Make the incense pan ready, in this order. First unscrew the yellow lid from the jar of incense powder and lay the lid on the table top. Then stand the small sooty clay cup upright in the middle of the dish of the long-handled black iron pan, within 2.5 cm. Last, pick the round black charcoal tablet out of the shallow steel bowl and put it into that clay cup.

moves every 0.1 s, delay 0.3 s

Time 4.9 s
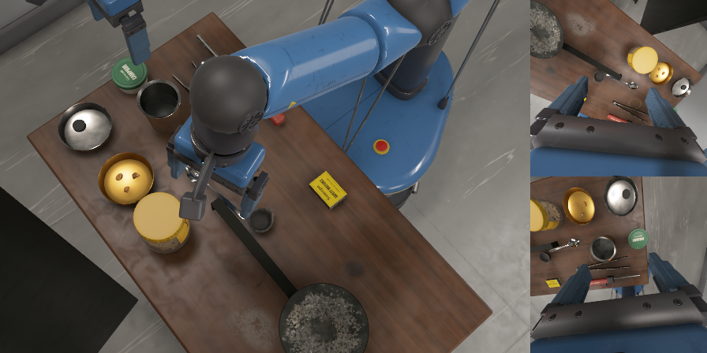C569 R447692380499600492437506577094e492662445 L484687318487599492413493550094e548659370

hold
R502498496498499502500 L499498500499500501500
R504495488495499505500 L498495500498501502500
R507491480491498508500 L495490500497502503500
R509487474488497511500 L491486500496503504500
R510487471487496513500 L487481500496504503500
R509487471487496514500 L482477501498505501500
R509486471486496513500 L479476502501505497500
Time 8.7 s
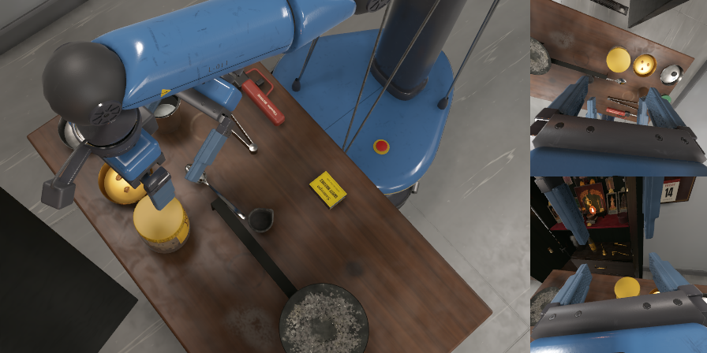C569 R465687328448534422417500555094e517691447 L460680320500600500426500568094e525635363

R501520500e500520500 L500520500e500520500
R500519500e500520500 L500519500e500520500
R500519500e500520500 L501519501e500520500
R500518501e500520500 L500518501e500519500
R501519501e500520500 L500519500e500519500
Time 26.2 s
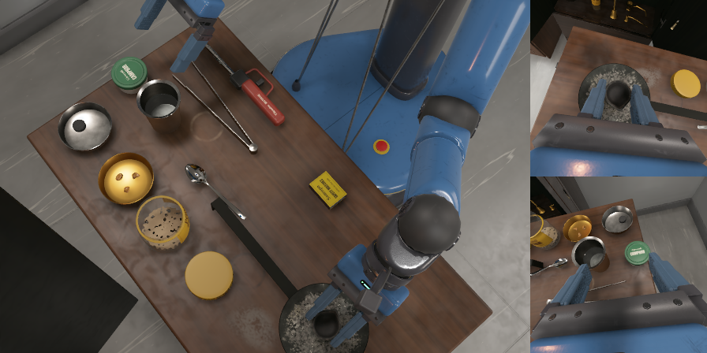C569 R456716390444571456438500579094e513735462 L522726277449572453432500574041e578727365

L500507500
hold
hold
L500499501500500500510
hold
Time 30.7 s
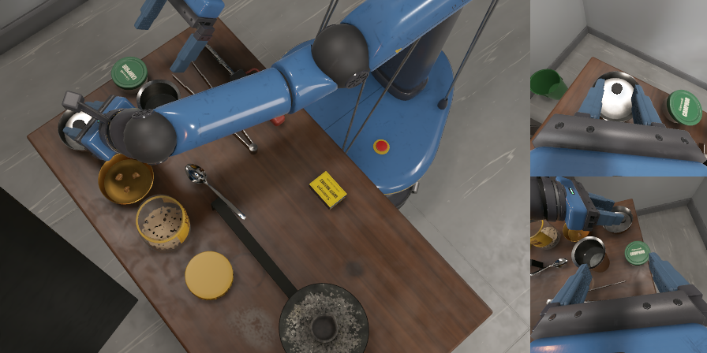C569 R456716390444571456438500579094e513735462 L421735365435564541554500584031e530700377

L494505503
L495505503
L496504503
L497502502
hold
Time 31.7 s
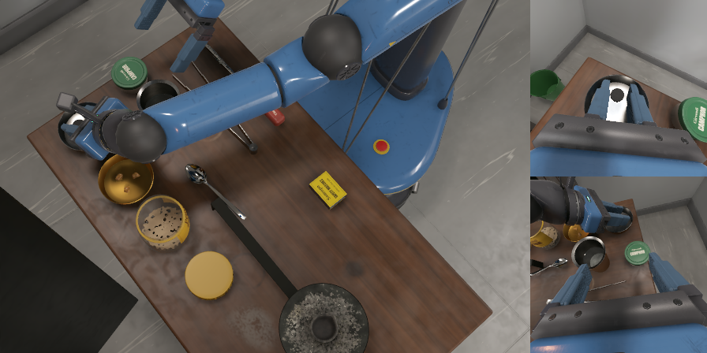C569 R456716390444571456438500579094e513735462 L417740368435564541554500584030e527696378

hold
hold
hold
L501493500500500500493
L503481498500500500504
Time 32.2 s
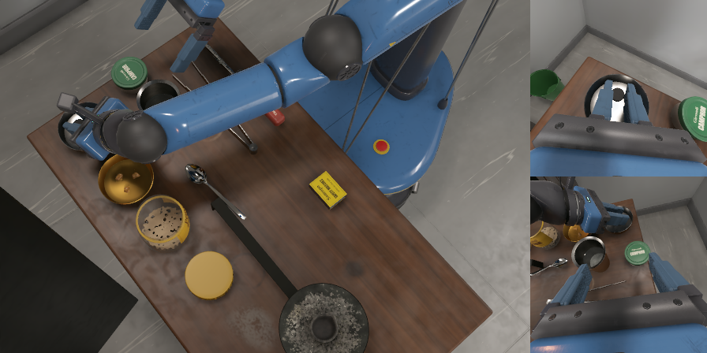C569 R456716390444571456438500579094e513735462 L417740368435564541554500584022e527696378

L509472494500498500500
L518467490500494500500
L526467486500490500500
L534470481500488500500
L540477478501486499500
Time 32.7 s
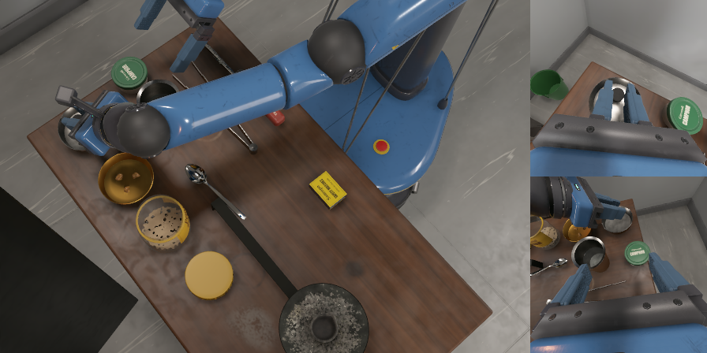C569 R456716390444571456438500579094e513735462 L421729365434564538550500587022e531702379

L543486476501486499500
L540493478500487499500
L532498482500490500500
L527500483500491500500
L532501479500490499500
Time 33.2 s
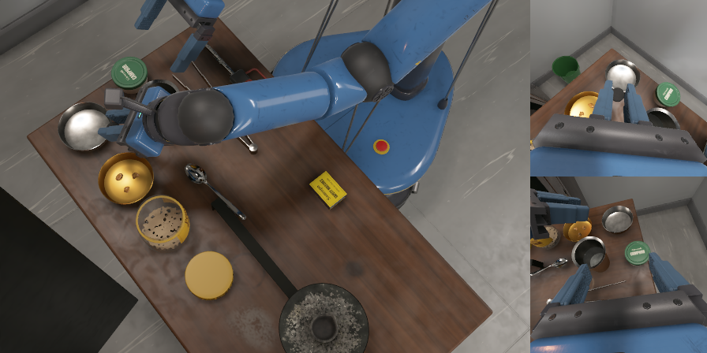C569 R457716390444571456438500579094e513735462 L442719354427565520526500596022e545718379

L539502473500488499500
L542501468500486500500
L542501464500485500500
L539501461500486499500
L537501460500486499500
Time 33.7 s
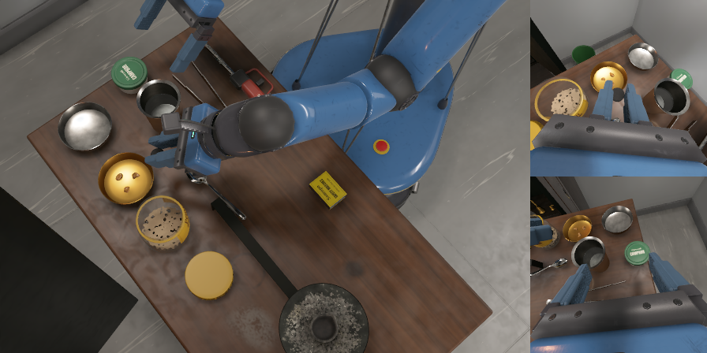C569 R456716390444571456438500579094e513735462 L464719338424565502502500600022e557726379

L537501459500485499500
L538501459500485499500
L538501460500485499500
L538501460500485500500
L538501459500485500500
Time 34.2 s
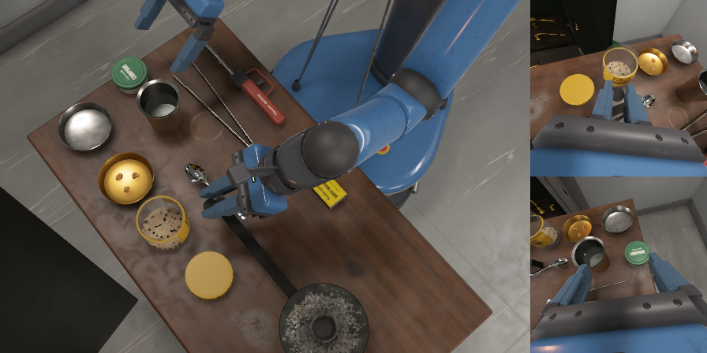C569 R456716390444571456438500579094e513735462 L485720316427566482475499597022e567729376

L538500459500486499500
L538500459500485499500
L538501460500485499500
L539501460499485499500
L537500462499486500500
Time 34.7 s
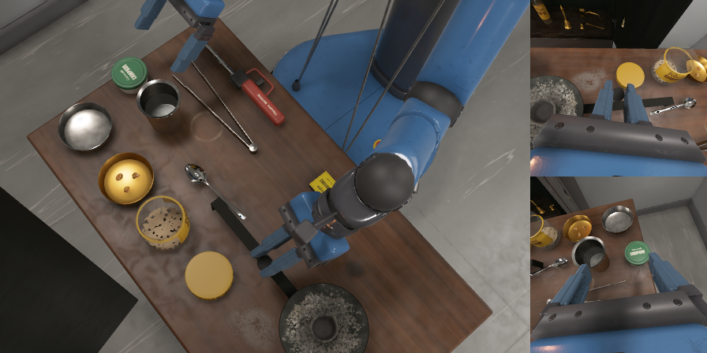C569 R456716390444571456438500579094e513735462 L504720295434567464452499587022e574729371

L530500470500489500500
L521500479500492499500
L510500489
hold
L500499501
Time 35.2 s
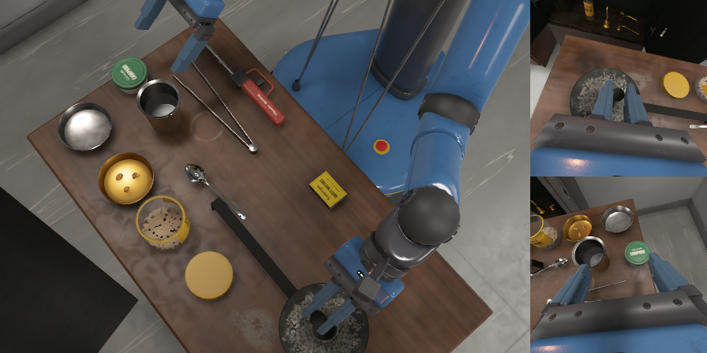C569 R457716390444571456438500579094e513735462 L522720277445567450433500574022e579728366

L500499501
hold
hold
L500505500
L500512500
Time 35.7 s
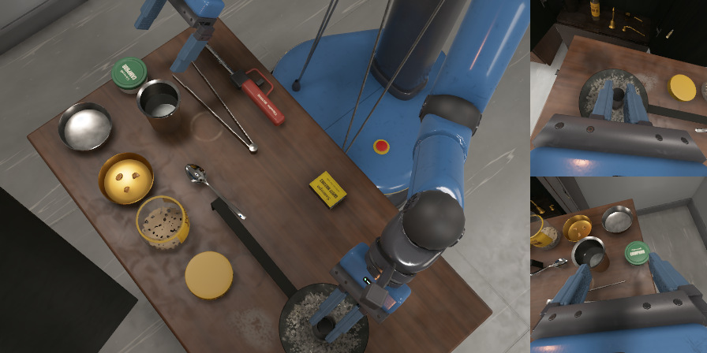C569 R456716390444571456438500579094e513735462 L522720276445567450433500574022e579728365

L499515501
L499512500
L500508500
hold
hold
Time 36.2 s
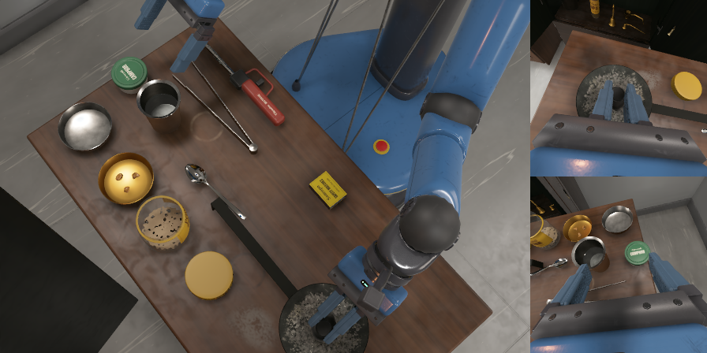C569 R456716390444571456438500579094e513735462 L521726276445567450433500574022e580729368

hold
hold
hold
hold
L500499500
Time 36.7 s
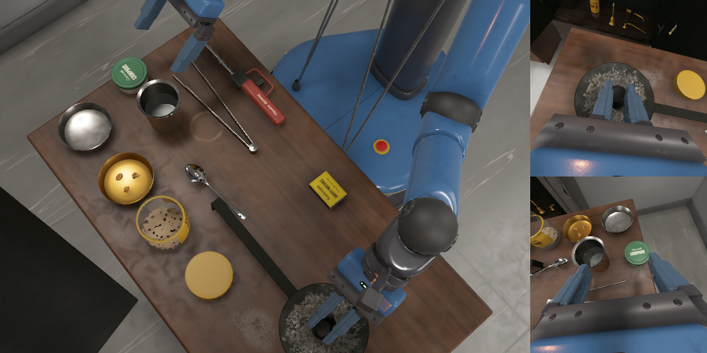C569 R456716390444571456438500579094e513735462 L521727276445567450433500574022e580730368

hold
hold
L500499501500500500524
hold
L500500500
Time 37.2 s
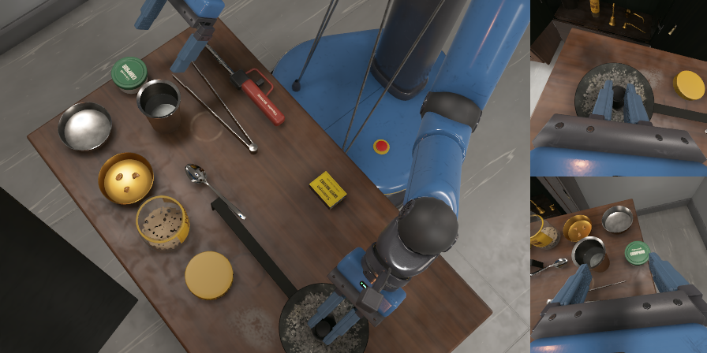C569 R456716390444571456438500579094e513735462 L521727276445567450433500574022e580730368

hold
hold
hold
hold
L502494503
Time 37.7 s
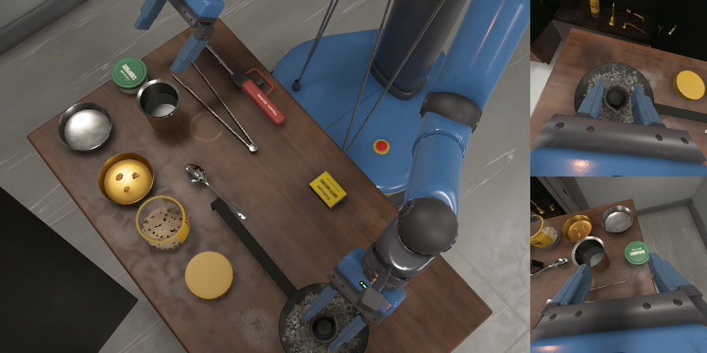C569 R456716390444571456438500579094e513735462 L521727276445567450433500574046e580730368

L505486505
L510476509
L514468513
L515465514
L516465514
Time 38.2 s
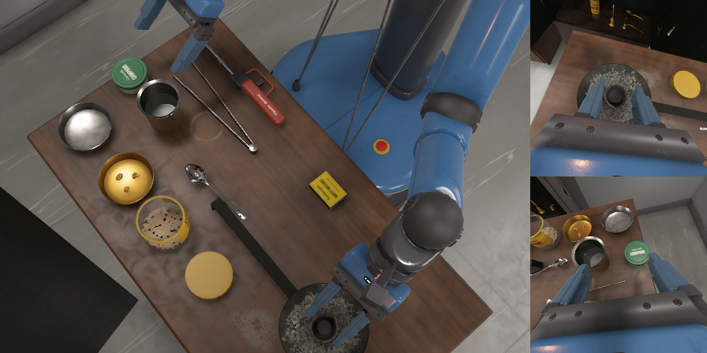C569 R456716390444571456438500579094e513735462 L524719279445567450433500574046e580729367

L514469512
L510477509
L506487505
L502495502
hold
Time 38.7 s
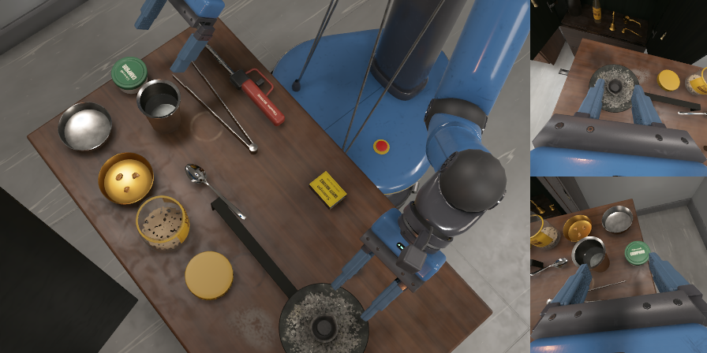C569 R457716390444571456438500579094e513735462 L531704285445567450433500574046e581726363

hold
hold
hold
hold
hold
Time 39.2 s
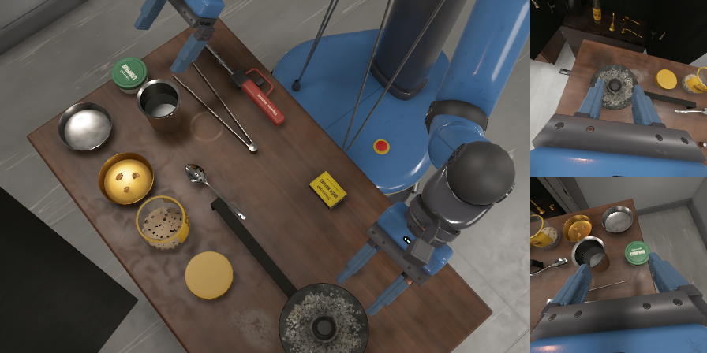C569 R456716390444571456438500579094e513735462 L532703286445567450433500574046e581726362

hold
hold
hold
hold
hold
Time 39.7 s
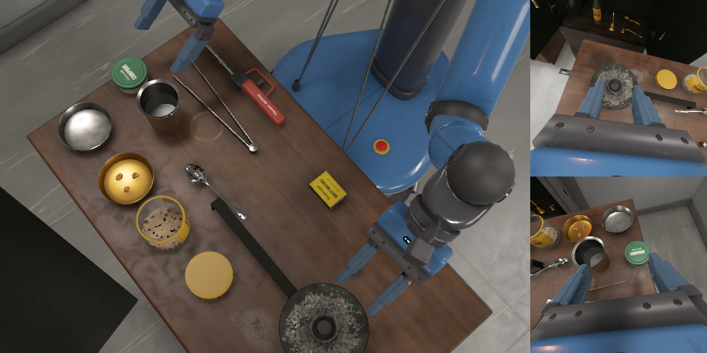C569 R456716390444571456438500579094e513735462 L532703286445567450433500574046e581726362

hold
hold
hold
hold
hold
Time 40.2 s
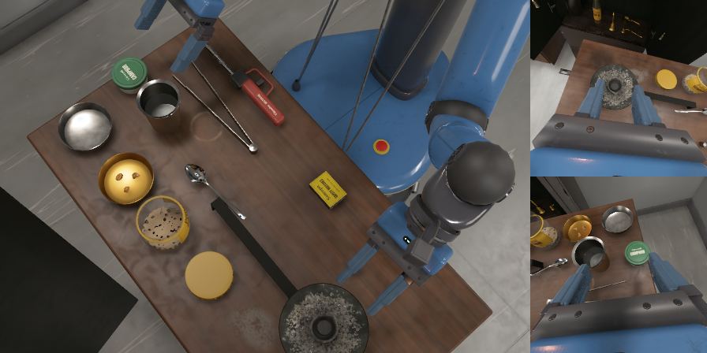C569 R456716390444571456438500579094e513735462 L532703286445567450433500574046e581726362

hold
hold
hold
hold
hold
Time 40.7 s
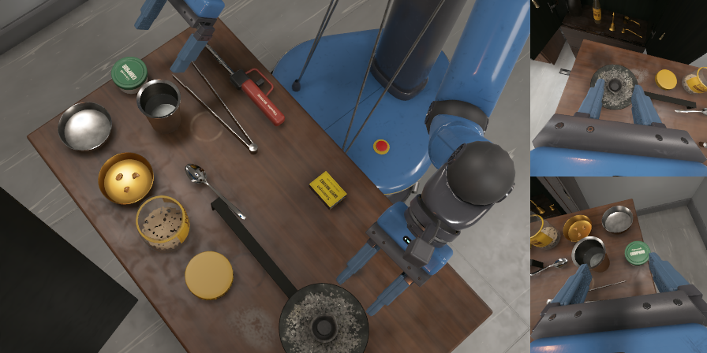C569 R456716390444571456438500579094e513735462 L532703286445567450433500574046e581726362

done
